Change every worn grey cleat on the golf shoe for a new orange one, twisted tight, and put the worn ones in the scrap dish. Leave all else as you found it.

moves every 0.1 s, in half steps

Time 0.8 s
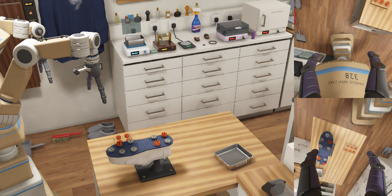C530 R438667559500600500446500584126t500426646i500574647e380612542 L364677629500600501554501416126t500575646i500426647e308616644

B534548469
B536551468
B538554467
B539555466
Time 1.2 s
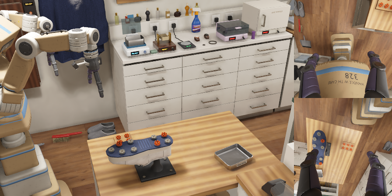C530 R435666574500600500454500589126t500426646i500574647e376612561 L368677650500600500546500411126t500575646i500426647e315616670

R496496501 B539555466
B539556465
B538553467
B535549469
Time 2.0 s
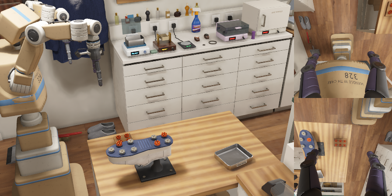C530 R434666599500600500470500595126t500426646i500574647e374612598 L381677686500600500530500404126t500575646i500426647e332617715

B512518489
B506510494
B503503497
B503500499
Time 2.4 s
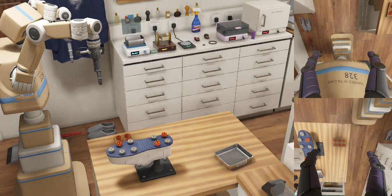C530 R434666601500600500472500596126t500426646i500574647e374612602 L383677689500600500528500404126t500575646i500426647e335616721

B505501498
L500500506 B508502497
B512502496
B515503495
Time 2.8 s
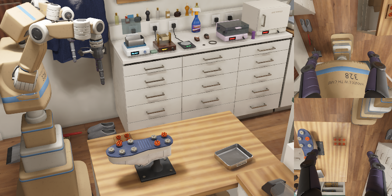C530 R438666602500600500473500596126t500426646i500574647e377612603 L387677690500600500527500404126t500575646i500426647e339617723

B519504493
B521505492
B524505491
B527506490
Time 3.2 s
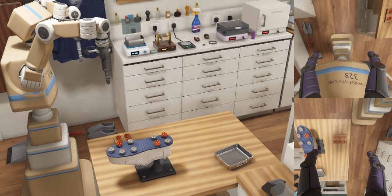C530 R445666604500600500475500597126t500426646i500574647e384612606 L396677693500600500525500403126t500575646i500426647e349617726

B529507489
B533507488
B535507488
B537508487
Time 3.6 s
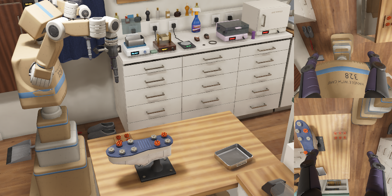C530 R455666606500600500479500598126t500426646i500574647e394612611 L410677697500600500521500402126t500575646i500426647e363617732

B539509486
B541509485
B543509484
B544509484
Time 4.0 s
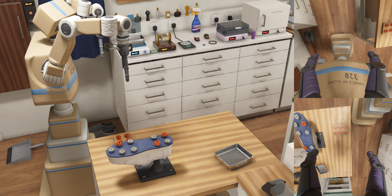C530 R468666608500600500484500599126t500426646i500574647e407612616 L428677701500600500516500401126t500575646i500426647e382616738

B546510484
B547510483
B547510483
B549511482
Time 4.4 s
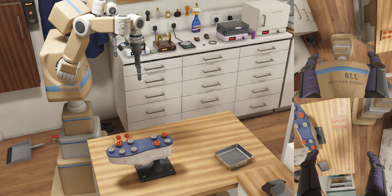C530 R483666610500600500489500599126t500426646i500574647e422612621 L448677705500600500511500401126t500575646i500426647e403616744

B549511482
B550511482
B550510482
B549510482
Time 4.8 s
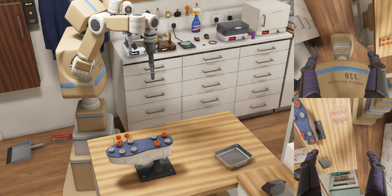C530 R500666611500600500494500600126t500426646i500574647e439612625 L469677708500600500506500400126t500575646i500426647e427617750

B549511482
B550511482
B548510483
B547510483
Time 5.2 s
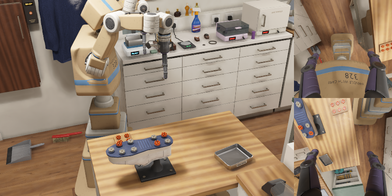C530 R515666612500600500500500600126t500426646i500574647e456612629 L490677710500600500500500400126t500575646i500426647e450616754

B546510483
B545510483
B544509484
B543509485
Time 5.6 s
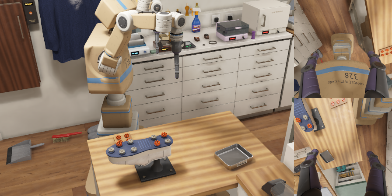C530 R529666611500600500505500600126t500426646i500574647e471612631 L509677710500600500495500400126t500575646i500426647e472616756

B540509486
B538508486
B535507487
B534507487
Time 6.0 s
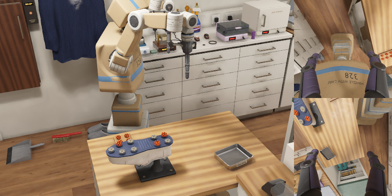C530 R541666610500600500509500600126t500426646i500574647e484612632 L525677710500600500491500400126t500575646i500426647e490616757

B531507489
B529507490
B525506491
B523505491
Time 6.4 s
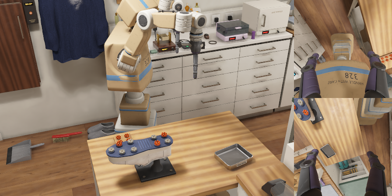C530 R550666609500600500512500599126t500426646i500574647e494612633 L537677709500600500488500401126t500575646i500426647e504616758

B520504493
B516504494
B513503495
B511502496
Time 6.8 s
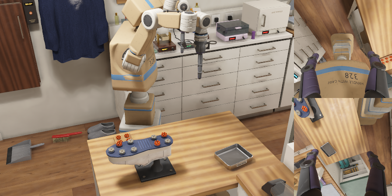C530 R555666608500600500514500599126t500426646i500574647e500612633 L544677709500600500486500401126t500575646i500426647e513616758

B508502497
hold
hold
hold
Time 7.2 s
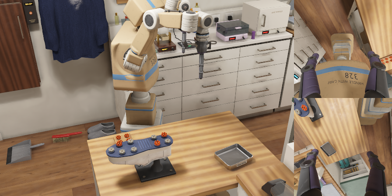C530 R556666608500600500514500599126t500426646i500574647e501612633 L545677709500600500486500401126t500575646i500426647e515616758

hold
hold
hold
R497490503e497490506 L497492503e497490503
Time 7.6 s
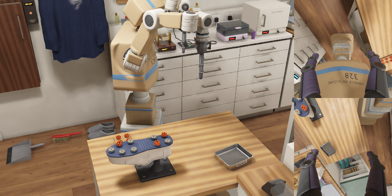C530 R556666608500600500514500599126t500426646i500574647e502612633 L545677709500600501486501401126t500575646i500426647e515616758

R496476504e490470518 L496478504e494472511
R496460504e488456520 L496462504e491456514
R496450504e491454508 L496450504e489450508
R497444503e499460496 L497446503e489452505
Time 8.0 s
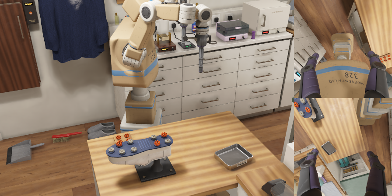C530 R555657608500600500514500599126t500426646i500574647e498604637 L545668709500600501486501401126t500575646i500426647e512608760

R499450501e504462493 L499450501e494452506
R500450500e504460493 L500450503e496452507
R500452503e506460494 L499454504e498454507
R497452506e506462494 L499456504e497454506
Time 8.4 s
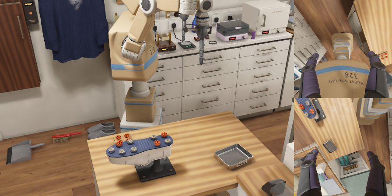C530 R556647608501600499514500599126t500426646i500574647e499594636 L545658709500600501486501401126t500575646i500426647e511596762

R497456503e504462493 L497458503e499456504
R499464501e509462495 L497464503e503456506
R497478503 L499478501
R499492504 Le503490503
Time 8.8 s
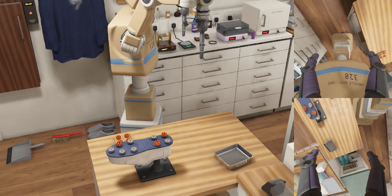C530 R556642608500600500514500599126t500426646i500574647e499587635 L545652709500600501486501401126t500575646i500426647e511588763

hold
hold
hold
hold
E491501
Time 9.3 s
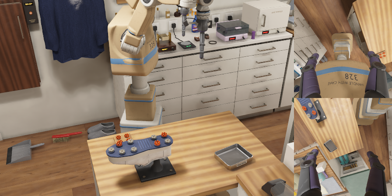C530 R556642608500600500514500599126t500426646i500574647e500586636 L545652709500600500486500401126t500575646i500426647e511587764

E468502
E436504
E411506
E402507
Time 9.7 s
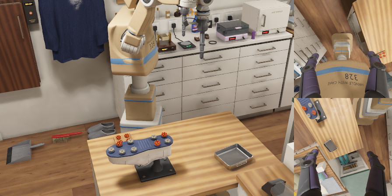C530 R556641608500600500514500599126t500426646i500574647e499586636 L545652709500600500486500401126t500575646i500426647e511587764

E415506
E444504
hold
hold
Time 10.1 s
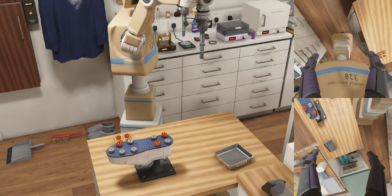C530 R556641608500600500514500599126t500426646i500574647e499586636 L545652709500600500486500401126t500575646i500426647e511587764

hold
hold
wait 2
R488504497500508500500t500505500i500494500
R481514488500516500500t500512500i500488500
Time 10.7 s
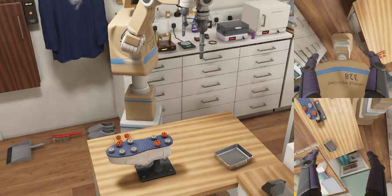C530 R555642607500600500516500599126t500427646i500572647e499586636 L545652709500600500486500401126t500575646i500426647e511587764

R473524480498524499500t500512500i500489500
R466534474498530499500t500510499i500490499
R462536472500532500500t500507500i500489500
R461536470500534500500t500505500i500489500
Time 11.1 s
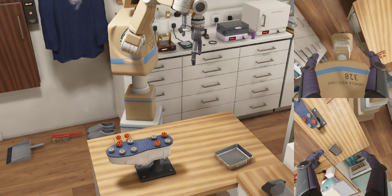C530 R549650601500600500537500593099t500441646i500557647e501585641 L545652709500600500486500401126t500575646i500426647e511587764

R461536470498534499500t500505500i500488500 L497498503
R463536471498534499500t500506500i500489500
R462534472500534500500t500507500i500489500
R462532472499532502500t500508500i500488500
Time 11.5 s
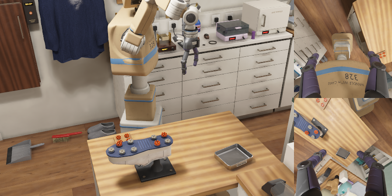C530 R541658593501600500559499580079t500448646i500544647e503586643 L545652709500600500486500401126t500575646i500426647e511587764

R463534471498532501500t500508500i500488500
R463536471498534499500t500508500i500488500
R463534471500534500500t500508500i500495500e519514485
R461536470499534502500t500508500i500495500
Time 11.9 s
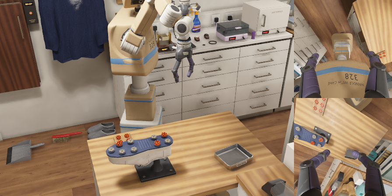C530 R533666586501600500578499563056t500458646i500531647e506588641 L545652709500600500486500401126t500575646i500426647e511587764

R463536471498534501500t500512500i500496500
R463536471498534499500t500508500i500499500
R462534472500534500500t500510498i500483495
R463534471500532500500t500504500i500498500
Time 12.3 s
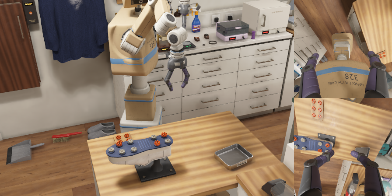C530 R525675578500600500591500541040t500470646i500526646e508591636 L545652709500600500486500401126t500575646i500426647e511587764

R463536471498534499500t500512497i500484495
R463534471498534501500t500500501i500506502
R461534470499534502500
R463534471500532500500
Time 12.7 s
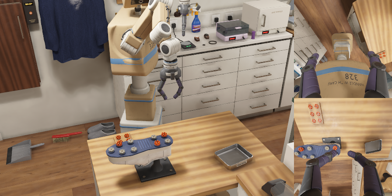C530 R516684571500600500599500516031t500474646i500522646e508594628 L545652709500600500486500401126t500575646i500426647e511587764

R462534472498532499500
R463534471498534499500i500502500
R463536471498534499500
R463536471498534499500
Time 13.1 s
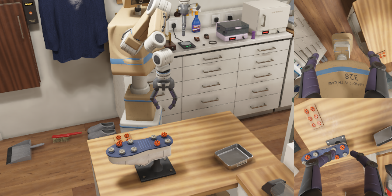C530 R508692564500600500600500491037t500472646i500527647e506597619 L545652709500600500486500401126t500575646i500426647e511587764

R465534471498534499500
R463534469500534500500
R463534471500532500500
R462534472498532501500
